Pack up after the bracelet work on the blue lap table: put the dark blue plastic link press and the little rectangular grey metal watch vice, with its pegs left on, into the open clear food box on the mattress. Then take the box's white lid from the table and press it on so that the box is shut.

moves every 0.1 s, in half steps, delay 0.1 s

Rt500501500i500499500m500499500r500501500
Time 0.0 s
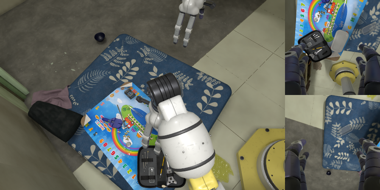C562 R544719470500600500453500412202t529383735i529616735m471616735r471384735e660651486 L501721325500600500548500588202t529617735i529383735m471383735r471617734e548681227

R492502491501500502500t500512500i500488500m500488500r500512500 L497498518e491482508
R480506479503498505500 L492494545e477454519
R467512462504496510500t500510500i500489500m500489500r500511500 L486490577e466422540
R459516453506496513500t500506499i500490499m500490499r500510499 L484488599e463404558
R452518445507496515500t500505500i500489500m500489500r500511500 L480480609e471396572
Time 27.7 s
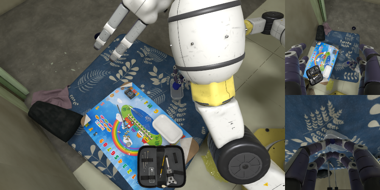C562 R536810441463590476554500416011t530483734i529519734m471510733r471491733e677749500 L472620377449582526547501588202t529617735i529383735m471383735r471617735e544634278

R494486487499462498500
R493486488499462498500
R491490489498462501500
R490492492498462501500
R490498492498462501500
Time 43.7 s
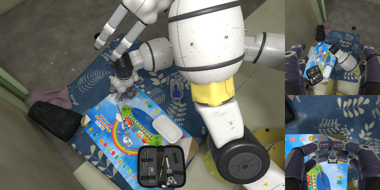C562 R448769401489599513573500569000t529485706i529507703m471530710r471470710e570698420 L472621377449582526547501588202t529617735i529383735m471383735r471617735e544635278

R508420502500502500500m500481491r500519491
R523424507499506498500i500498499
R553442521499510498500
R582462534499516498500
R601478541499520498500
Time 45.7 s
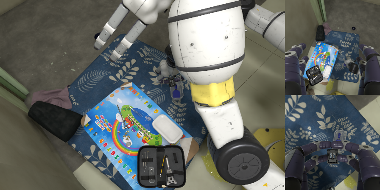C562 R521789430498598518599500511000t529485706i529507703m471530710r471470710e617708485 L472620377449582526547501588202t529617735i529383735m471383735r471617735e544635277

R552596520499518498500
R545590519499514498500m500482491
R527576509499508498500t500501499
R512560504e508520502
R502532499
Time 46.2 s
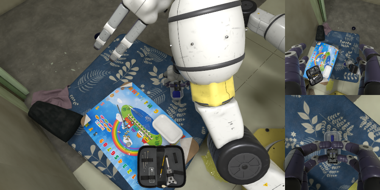C562 R530811433501598518600499500000t529485706i529507703m471530710r471470710e623719489 L472620377449582526547501588202t529617735i529383735m471383735r471617735e544635277

R498510501t500502499m500481491r500519491
R500498500498500501500
R500500500
hold
hold
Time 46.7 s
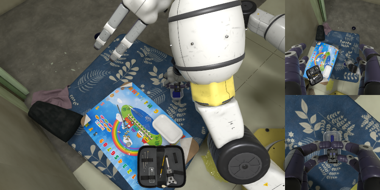C562 R530812433500599517600500500000t529485706i529507703m471530710r471470710e624719489 L472621377449582526547501588202t529617735i529383735m471383735r471617735e544635278

hold
hold
hold
R498516501
R498532501
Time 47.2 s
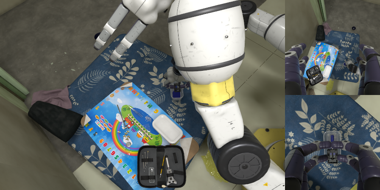C562 R530813433500599517600500500000t529485706i529507703m471530710r471470710e624719489 L472620377449582526547501588202t529617735i529383735m471383735r471617735e544634278

R499546503
R499544503500498500500
R499536503
R500528500
R500520500
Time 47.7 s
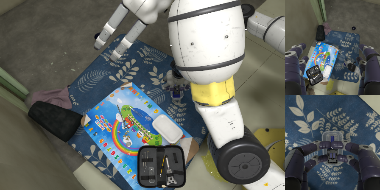C562 R530822434501599517600499501000t529485706i529507703m471530710r471470710e623723488 L472620377449582526547501588202t529617735i529383735m471383735r471617735e544634278

R500516500
hold
hold
R500500500
hold
hold
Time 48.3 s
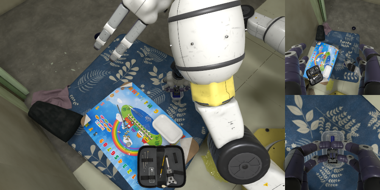C562 R530825434501599517600499501000t529485706i529507703m471530710r471470710e624725487 L472620377449582526547501588202t529617735i529383735m471383735r471617735e544634278

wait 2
Rt500497501i500504502m500486494r500514494
Rt500489504i500516505m500495498r500505498
Rt500483506i500524507m500502500r500498500
Rt500486503i500521505m500503500r500497500
Rt500493501
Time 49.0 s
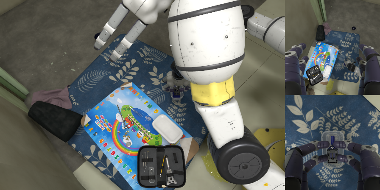C562 R530825434501599517600499501027t529472710i529524709m471530710r471470710e624725487 L472620377449582526547501588202t529617735i529383735m471383735r471617735e544634278

hold
hold
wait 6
R500498500
R500492500
R500480500
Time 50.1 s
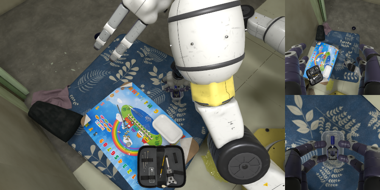C562 R530825434501599517600499501039t529468710i529532710m471533710r471468711e624725487 L472620377449582526547501588202t529617735i529383735m471383735r471617735e544634278

R501462502
R501446502
R501436502
R500434500e496464505
R499438498
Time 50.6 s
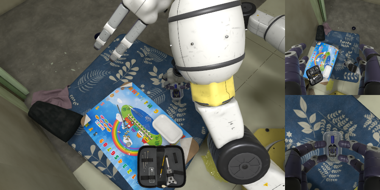C562 R530813434500599517600500501039t529468710i529532710m471533710r471468711e625719489 L472620377449582526547501588202t529617735i529383735m471383735r471617735e544635278

R497448499
R497472499
R498490501
hold
hold
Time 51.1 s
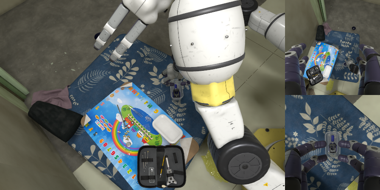C562 R530804434500599517600499501039t529468710i529532710m471533710r471468711e624715490 L472621377449582526547501588202t529617735i529383735m471383735r471617735e544635278

hold
hold
hold
R496476482500496500500t500495501i500505502m500505502r500495502
R490448464497490499500t500492512i500511521m500511521r500489521
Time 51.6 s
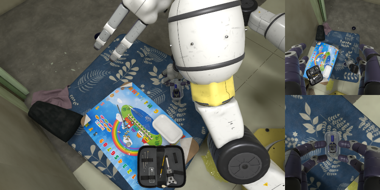C562 R530803433500599517600499502040t529467711i529533711m471533711r471467711e623715489 L472621377449582526547501588202t529617735i529383735m471383735r471617735e544635278

R485418446497484499500t500472524i500528524m500528524r500472524
R487410440496482498500t500464521i500529516m500529516r500471516
R485404434496480498500t500469511i500529506m500528506r500472506
R485402434495480496500t500481502e457452472
R483402435495480496500t500495499i500510501r500490501
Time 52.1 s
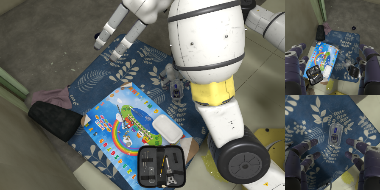C562 R526780418498599513598499518121t529426735i529572734m471572734r471428735e615706484 L472620377449582526547502588202t529617735i529383735m471383735r471617735e544634278

R481402434495480496500
R482408433495480496500e458436462
R482410429495480496500e460420459
R480416418496480498500
R479430409494480499500
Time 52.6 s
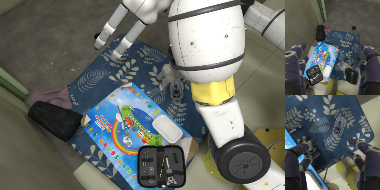C562 R521756399499600510593498536124t529426734i529575734m471574735r471425735e604689474 L472620377449582526547502588202t529617735i529383735m471383735r471617735e544634278

R481456401494478499500e452456445
R480470392494478499500e452446438
R478482389494480499500
R475494386493480500500
R471508381493480500500e447502425
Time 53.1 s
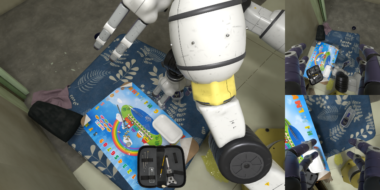C562 R515748372500600505585497553124t529426734i529575734m471574735r471425735e590681456 L473619377449582526547502588202t529617735i529383735m471383735r471617735e545634278

R470514387494480499500
R468508388494480501500
R470506391494482501500
R476508404495484503500
R480510423495488503500
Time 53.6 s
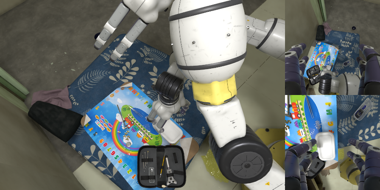C562 R508751344502600502574497567124t529426734i529575734m471574735r471425735e577682434 L472620377449582525547502588202t529617735i529383735m471383735r471617735e545634278

R489506455495492503500
hold
hold
hold
hold
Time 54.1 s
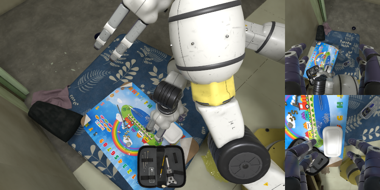C562 R506752338501600501572499570124t529426734i529575734m471574735r471425735e575683430 L472620377449582526547501588202t529617735i529383735m471383735r471617735e544634278

hold
R502524499500502500500
R504550500
R504566500500502500500
R503556501
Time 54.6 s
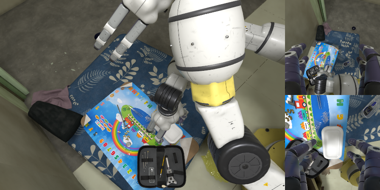C562 R507759338501600501573499569124t529426734i529575734m471574735r471425735e575686431 L472621377449582526547501588202t529617735i529383735m471383735r471617735e544635278

R502540499
R502526499
R500514500
R500506500
hold
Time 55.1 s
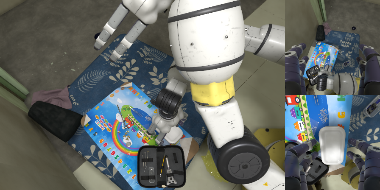C562 R507766338501600500573499568124t529426734i529575734m471574735r471425735e575691432 L472621377449582526547501588202t529617735i529383735m471383735r471617735e544635278

hold
Rt500507500i500494500m500494500r500506500
Rt500513500i500488500m500488500r500512500
Rt500512500i500488500m500488500r500512500
Rt500512500i500488500m500488500r500512500
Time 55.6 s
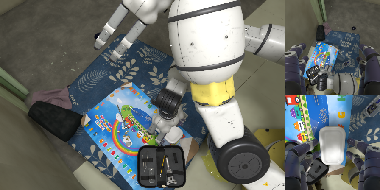C562 R507766338501600500573499568103t529437734i529565734m471565735r471435735e575691432 L472620377449582526547501588202t529617735i529383735m471383735r471617735e544635278

Rt500510500i500488500m500488500r500512500
Rt500503500i500494500m500494500r500506500
Rt500513498i500480497m500480497r500519497
Rt500524495i500464492m500464492r500535492
Rt500530493i500457489m500457489r500543489
hold
Rr500541490
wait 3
R500492500
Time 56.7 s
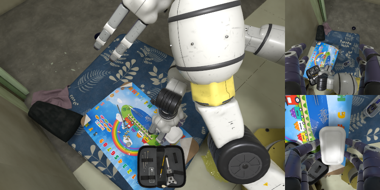C562 R507766338501600500573499568091t529442734i529559734m471558734r471442734e575691432 L472620377449582526547501588202t529617735i529383735m471383735r471617735e544635278

R500482500
R498460501
R498440504
R500422512500502500500
R507422526500506500500
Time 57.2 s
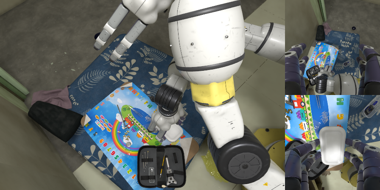C562 R507755338500600500573500568091t529442734i529559734m471558734r471442734e576685433 L472620377449582526547501588202t529617735i529383735m471383735r471617735e544634278

R515444559500510500500e525464544
R520470589502514499500
R525492605499518498500
R527502608499520498500
R526504611501520497500
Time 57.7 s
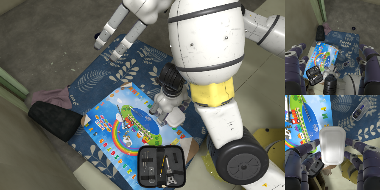C562 R512747357499600500580501559091t529442734i529559734m471558734r471442734e583680446 L472620377449582526547501588202t529617735i529383735m471383735r471617735e543635277

R523502610501518497500
R526508611500518496500
R526520611502520496500
R526536606503522498500e558514568
R525546597503520498500
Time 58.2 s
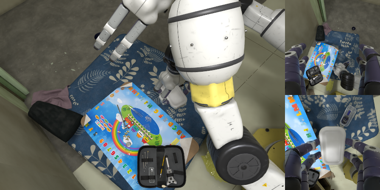C562 R518750385499600500590501544091t529442734i529559734m471558734r471442734e598684467 L472621377449582526547501588202t529617735i529383735m471383735r471617735e543635277

R523558591503520501500
R523572582504520502500
R522586573504520502500
R518588564504520502500
R518590559505520504500e539534532
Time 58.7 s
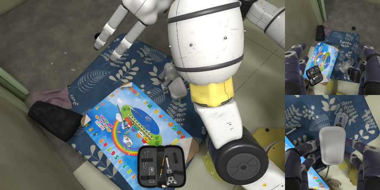C562 R525770408497600502597503525091t529442734i529559734m471558734r471442734e615694484 L472620377449582526547501588202t529617735i529383735m471383735r471617735e543635277

R519594557505518504500
R519596557505518504500
R518592559505518504500
R518590559503518505500
R515594559503518505500e541536524
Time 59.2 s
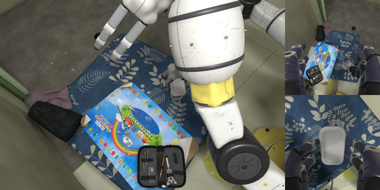C562 R529794423494600507599505509091t529443734i529559734m471558734r471442734e625705492 L472620377449582526547501588202t529617735i529383735m471383735r471617735e544634277

R513590544502514503500
R510580527502508503500
R505564511
R501546502
R499524498
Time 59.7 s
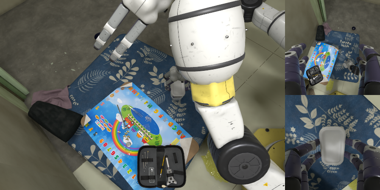C562 R531813430493599508600507502091t529443734i529559734m471558734r471442734e630713494 L472620377449582526547501588202t529617735i529383735m471383735r471617735e544634278

hold
hold
hold
hold
hold
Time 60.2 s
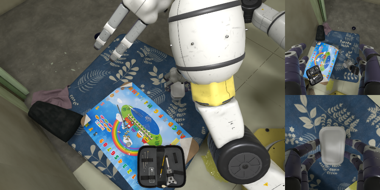C562 R531814430492599508600508502091t529443734i529559734m471558734r471442734e630713493 L472620377449582526547501588202t529617735i529383735m471383735r471617735e544635278

R500500500
R500504500
R500510500
R502514499
R501512497
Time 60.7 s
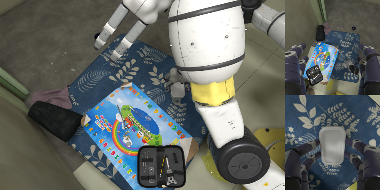C562 R531816430493599508600507502091t529443734i529559734m471558734r471442734e630714493 L472620377449582526547501588202t529617735i529383735m471383735r471617735e544635278

R499510498
R500512500
R499510503e499498498
R500506504
R500500507
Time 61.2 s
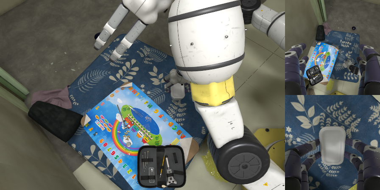C562 R531819430492599508600507502091t529443734i529559734m471558734r471442734e629715493 L472620377449582526547501588202t529617735i529383735m471383735r471617735e544634278

R501502509
R499506510496500500500
R498506508491500501500
R500506507488500500500
R499508506488500500500
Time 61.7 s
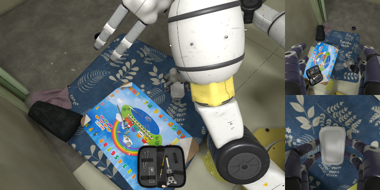C562 R531820432492600503600508502091t529443734i529559734m471558734r471442734e632716495 L472620377449582526547501588202t529617735i529383735m471383735r471617735e544634278

R500510504
R499508503496500500500
R497504499
R496502500
R493500500
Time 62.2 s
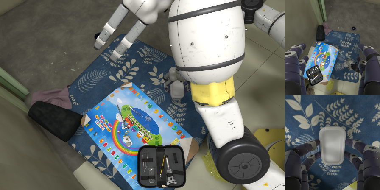C562 R531821432493600499600507501091t529443734i529559734m471558734r471442734e634717495 L472620377449582526547501588202t529617735i529383735m471383735r471617735e544634278

R491500501
R491500501501500497500
R493502500500500493500
R494504499501500490500
R494506499501500490500
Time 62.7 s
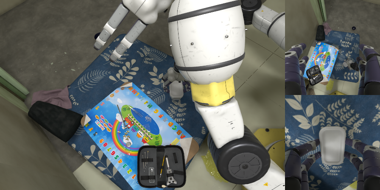C562 R529822432496600499600504501091t529443734i529559734m471558734r471442734e631717494 L472620377449582526547501588202t529617735i529383735m471383735r471617735e544634278

R497508499502500492500
R498510501
R500512500
R500512500501500502500
R502512499
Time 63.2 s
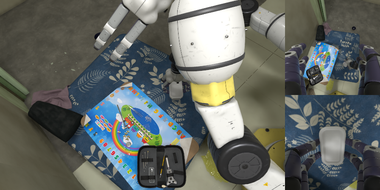C562 R529824432500600500600500501090t529443734i529559734m471558734r471442734e627718491 L472620377449582526547501588202t529617735i529383735m471383735r471617735e544634278

R502516499
hold
R500514500
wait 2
R500506500
R500500500
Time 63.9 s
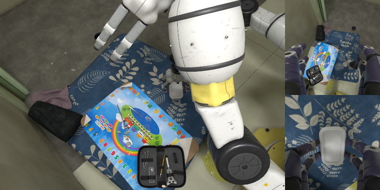C562 R529824432500600500600500501090t529443734i529559734m471558734r471442734e627718491 L472620377449582526547501588202t529617735i529383735m471383735r471617735e544635278

R500492500
R500486500
R500486500
R500492500 L500500500
hold
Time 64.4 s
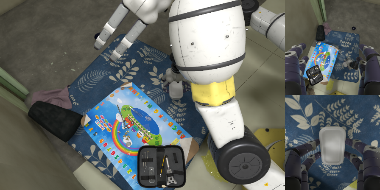C562 R529822432500600500600500501090t529443734i529559734m471558734r471442734e628717491 L472620377449582526547501588202t529617735i529383735m471383735r471617735e544634278

hold
hold
hold
hold
hold
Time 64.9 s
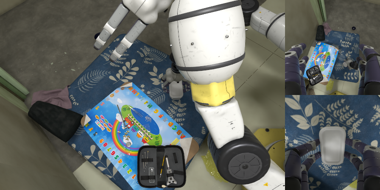C562 R529822432500600500600500501090t529443734i529559734m471558734r471442734e628717491 L472620377449582526547501588202t529617735i529383735m471383735r471617735e544634278

R500506500
R500510500e497498499
R500510500
hold
hold
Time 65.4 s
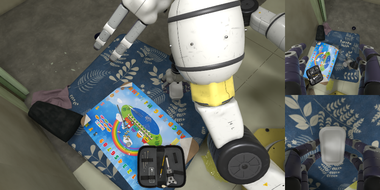C562 R529824432500600500600500501090t529443734i529559734m471558734r471442734e627717491 L472620377449582526547501588202t529617735i529383735m471383735r471617735e544635278

hold
Rt500521496i500468494m500468494r500531494
Rt500507499i500489499m500489499r500511499
Rt500499500i500501500m500501500r500499500
Rt500497500i500503500m500503500r500497500
Rt500495500i500505500m500505500r500496500
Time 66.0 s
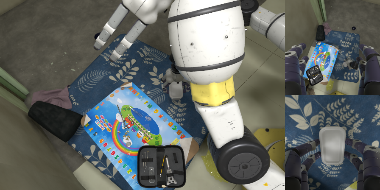C562 R528824432500600500600500501095t529440734i529561734m471561735r471440734e627717491 L472620377449582526547501588202t529617735i529383735m471383735r471617735e544634278

Rt500483500i500516500m500516500r500484500
Rt500482500i500517500m500517500r500482500
Rt500488500i500511500m500512500r500487500
Rt500497500r500496500
hold
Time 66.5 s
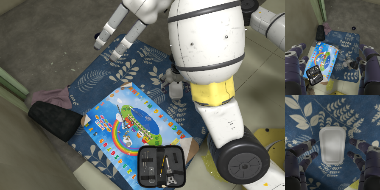C562 R529824432500600500600500501129t529423734i529577734m471577735r471423735e627717491 L472620377449582526547501588202t529617735i529383735m471383735r471617735e544635278

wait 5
R500492500
R503478501
R503452501
R503430501
R500412500499500498500
